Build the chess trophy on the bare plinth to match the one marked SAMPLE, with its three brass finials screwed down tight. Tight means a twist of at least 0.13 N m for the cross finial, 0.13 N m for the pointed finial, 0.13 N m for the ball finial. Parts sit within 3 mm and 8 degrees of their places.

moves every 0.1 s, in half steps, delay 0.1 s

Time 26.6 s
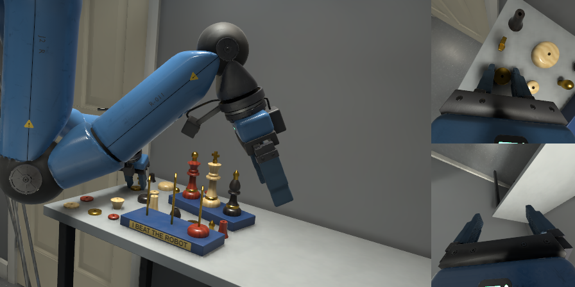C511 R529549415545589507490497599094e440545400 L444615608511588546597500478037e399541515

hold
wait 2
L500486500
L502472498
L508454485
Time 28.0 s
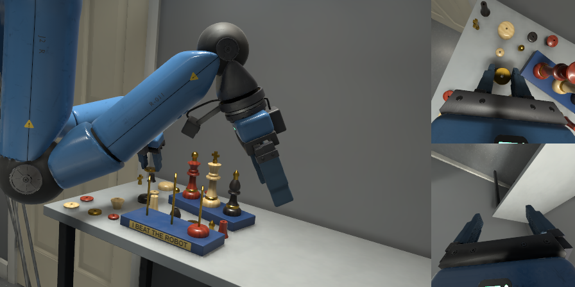C511 R529549415545589507490497599094e440545400 L461588578515588545595500469037e394545498

L554466408498508500500
L554468406498510500500
L556468406500510500500
L556470406500508500500
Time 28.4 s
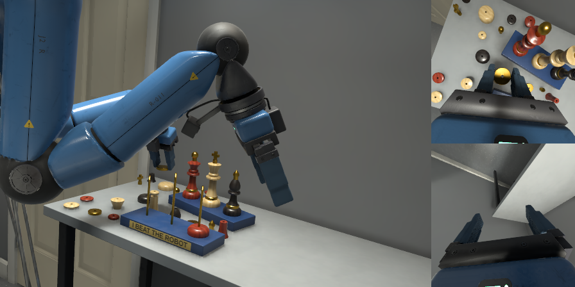C511 R529549415545589507490497599094e440545400 L473581558517588544593500463037e394545494

L556472406498508500500
L556476406498510500500
L557476403498510498500
L557478403500508498500
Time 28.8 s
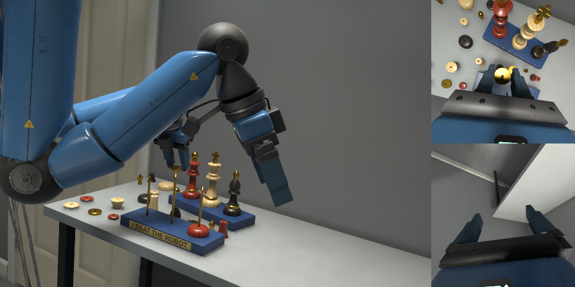C511 R529549415545589507490497599094e440545400 L485575537521588543590500457037e398544493

L557480403500508500500
L554486408498510500500
L549490417498510500500
L539496432
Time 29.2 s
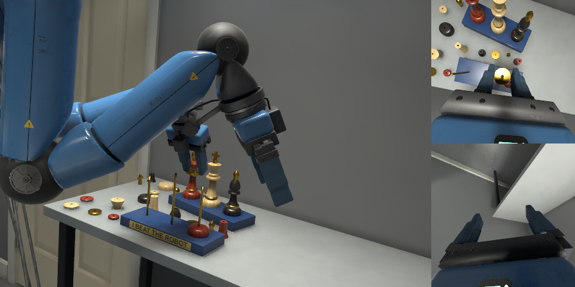C511 R529549415545589507490497599094e440545400 L497572517523588541587500451037e407543490

L531502447500504500500
L518508467
L508512485
L503510494498502498500
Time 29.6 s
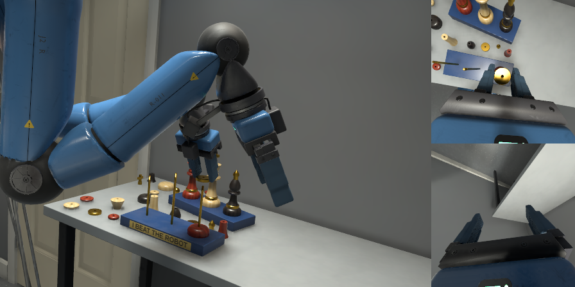C511 R529549415545589507490497599094e440545400 L501573509524588541586500449037e410542488

L500504498
hold
hold
hold
L500502500
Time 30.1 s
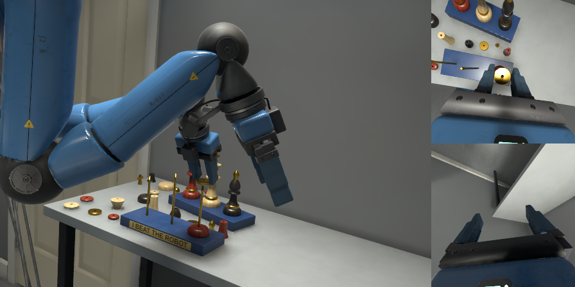C511 R529549415545589507490497599094e440545400 L501574509525588540586499449037e409542488

L500506500
L500508500
L500508500
L498508500
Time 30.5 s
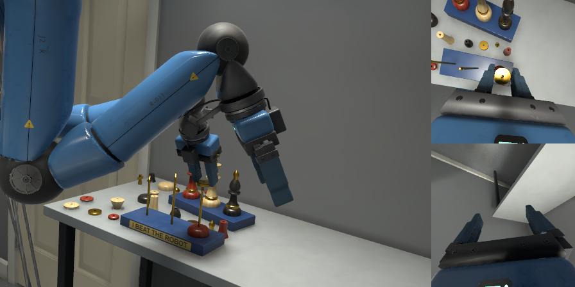C511 R529549415545589507490497599094e440545400 L501575509525588540586499449037e409542488

L498506500
hold
L500500500
hold
hold
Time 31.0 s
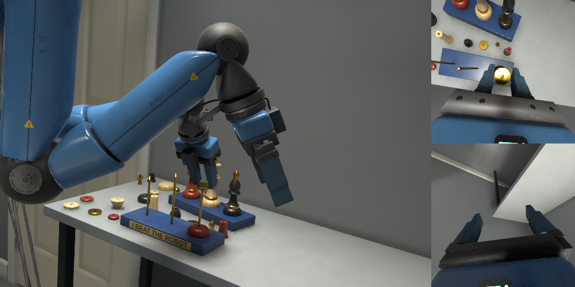C511 R529549415545589507490497599094e440545400 L501577509525588540586499449037e409542488

L500510500
L500524500
L500544500
L500558500
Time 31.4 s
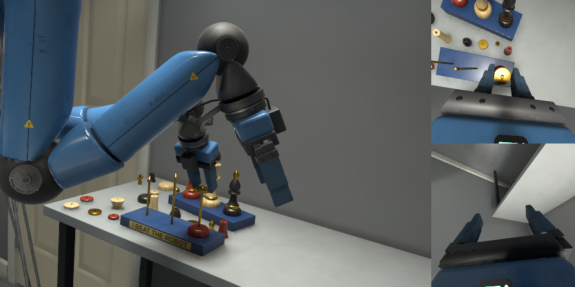C511 R529549415545589507490497599094e440545400 L501582509524588540586500449037e408542488

L500566500
L500566500
L500560500
L500550500500500500500
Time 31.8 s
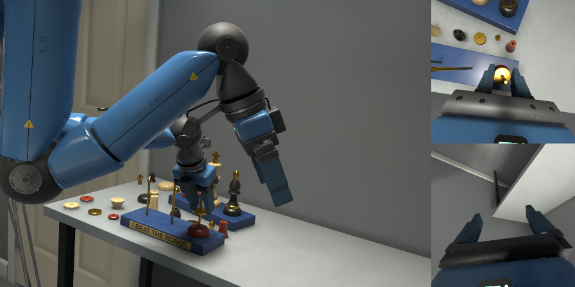C511 R529549415545589507490497599094e440545400 L501595509524588540586500449036e407543488

L500534500
L500520500500500500514
L500510500
hold
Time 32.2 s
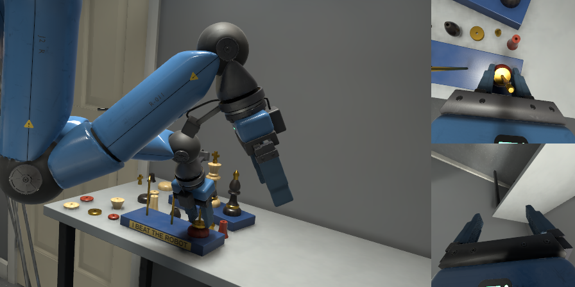C511 R529549415545589507490497599094e440545400 L501602509524588540586500449036e407543488

hold
hold
hold
hold
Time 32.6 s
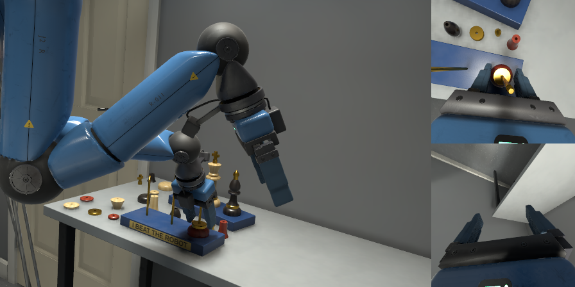C511 R529549415545589507490497599094e440545400 L501602509524588540586500449050e408543488

hold
hold
hold
L498500498
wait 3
L500488500
L500474500
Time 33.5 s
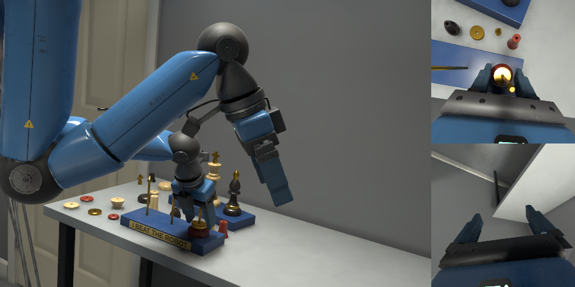C511 R529549415545589507490497599094e440545400 L501602509524588540586500449050e407543488

L500452500
L500432502
L503422506500496500500
L507426509500492500500
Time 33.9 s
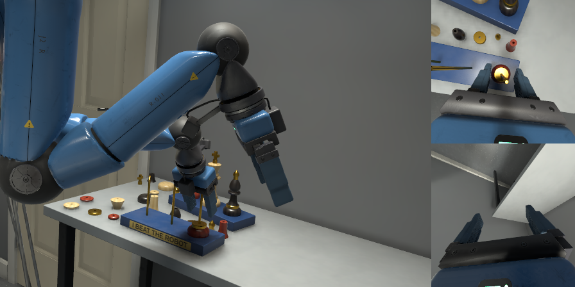C511 R529549415545589507490497599094e440545400 L501590509524588540586500449050e408543489

L517444518500484500500
L526466529500476502500
L535488538500470502500
L538506541500466500500
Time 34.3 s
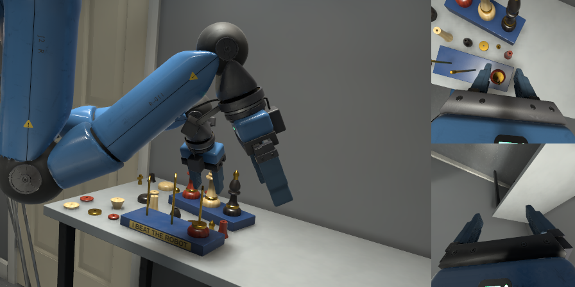C511 R529549415545589507490497599094e440545400 L505579514518588543592500462050e418539489

L536526542500464500500
L536542540502466500500
L531558532502472500500
L522568525500478498500
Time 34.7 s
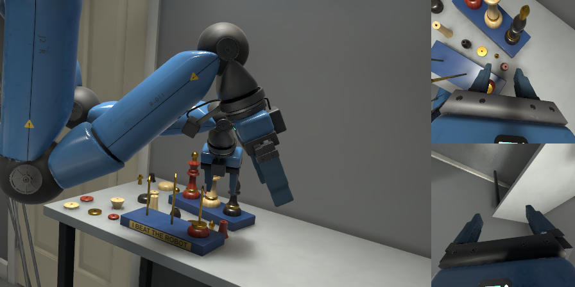C511 R529549415545589507490497599094e440545400 L514587523506588547599500487050e432532492

L512564514500488498500
L505554503500496498500
L500538500
L500522498
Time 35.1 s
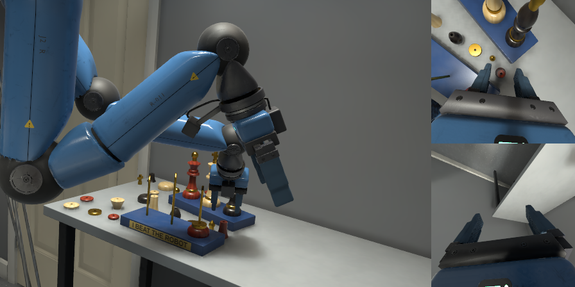C511 R529549415545589507490497599094e440545400 L516599526502588547600500495050e437529493

L500508498
hold
L500500500
hold
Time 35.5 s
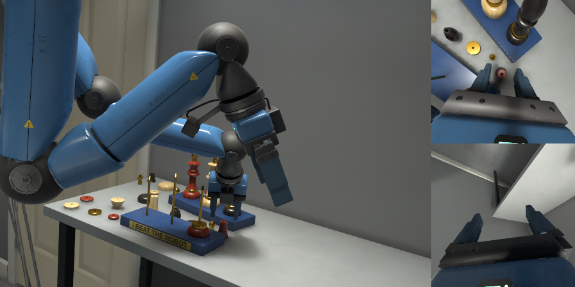C511 R529549415545589507490497599094e440545400 L516602525503588547600499495050e437528493

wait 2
L500506500
L500516500
L500524502
L500528502
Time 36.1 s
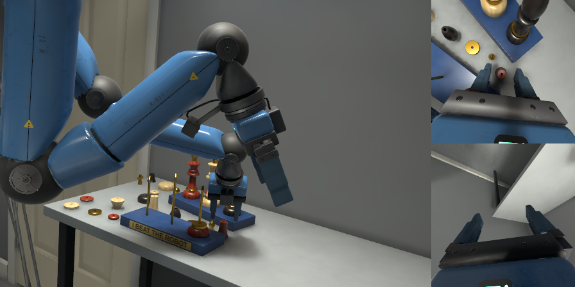C511 R529549415545589507490497599094e440545400 L516604526503588547600499495050e439527493

L500522500
L500514500500500500460
L500506498500500500460
L498502500500500500460
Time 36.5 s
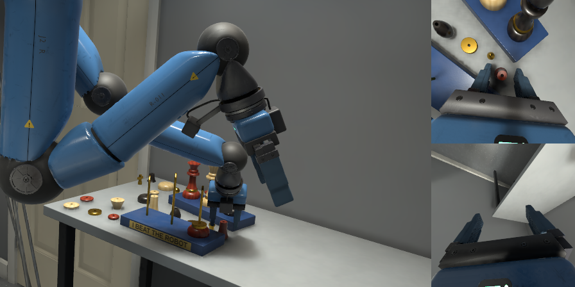C511 R529549415545589507490497599094e440545400 L516608526503588547600500495050e441526493

L498502500500500500460
L500502500500500500470
L500500500
hold
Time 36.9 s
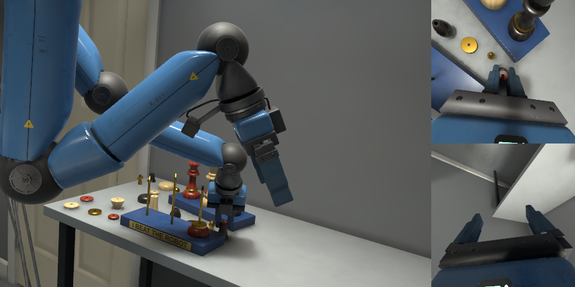C511 R529549415545589507490497599094e440545400 L516609526503588547600500495020e441526493

L500500500
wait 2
L500488500
L500470500
L500446500
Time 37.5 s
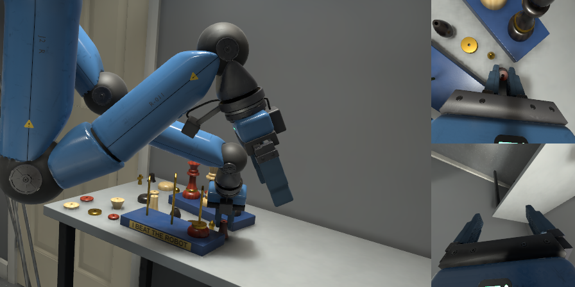C511 R529549415545589507490497599094e440545400 L516607526503588547600500495020e439527493

L498424498
L493406495500504502500
L488398487500510502500
L476402475500520500500
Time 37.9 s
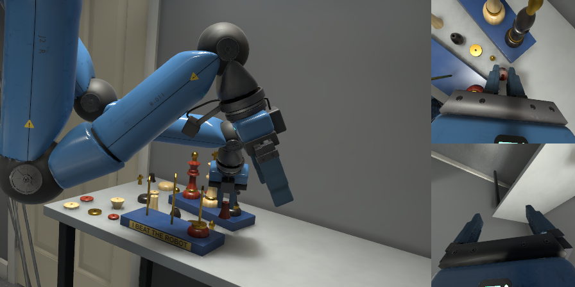C511 R529549415545589507490497599094e440545400 L515589525504588547600500492020e433532492

L467410462500530500500
L460424457500536502500
L460440455502536502500
L462458459502534502500
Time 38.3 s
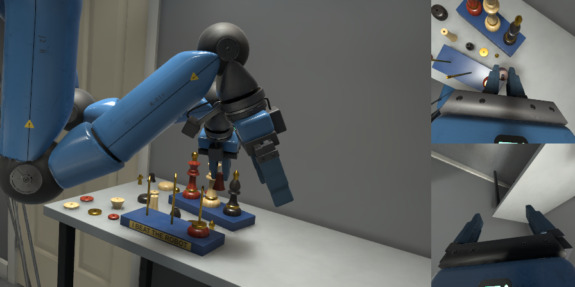C511 R529549415545589507490497599094e440545400 L509572518513588545596499473020e423537490

L469472464500530502500
L476486471498522500500
L483500480500516500500
L490510489500510500500
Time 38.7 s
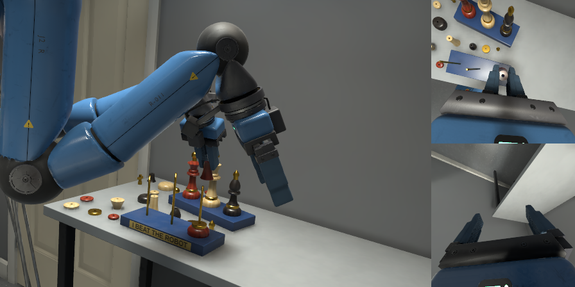C511 R529549415545589507490497599094e440545400 L502565509523588541587499452020e412541488

L495514495
L500510498
L500506500
L500502500
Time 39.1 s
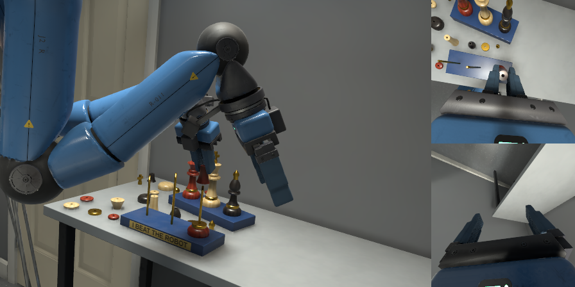C511 R529549415545589507490497599094e440545400 L501568508524588540586500449020e411542488

hold
hold
L500504500
L500508500
L498510500
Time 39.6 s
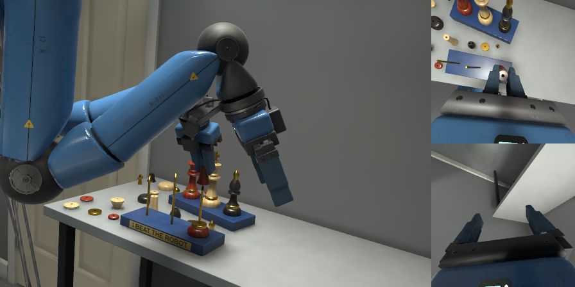C511 R529549415545589507490497599094e440545400 L501568508524588540586500449020e411542488

L500508500
L500506500
L500506500
hold
